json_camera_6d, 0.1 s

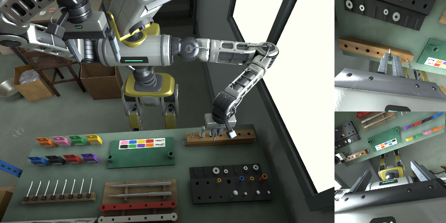R -206 -162 552, 6 59 81, -100 -2 9, 110. L 209 93 802, 7 59 80, -100 8 3, 14. Base. Camera 881, -6 -59 -81
{"right": {"position": [-0.206, -0.162, 0.552], "rotation": [-0.067, 0.809, -0.584, -0.996, -0.017, 0.090], "gripper": 0.110}, "left": {"position": [0.209, 0.093, 0.802], "rotation": [0.044, 0.803, -0.594, -0.997, 0.076, 0.028], "gripper": 0.014}, "base": [0.000, 0.000, 0.000]}

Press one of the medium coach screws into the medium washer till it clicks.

{"right": {"position": [-0.206, -0.162, 0.552], "rotation": [-0.067, 0.809, -0.584, -0.996, -0.017, 0.090], "gripper": 0.110}, "left": {"position": [0.209, 0.072, 0.820], "rotation": [0.044, 0.805, -0.592, -0.997, 0.074, 0.026], "gripper": 0.000}, "base": [0.000, 0.000, 0.000]}
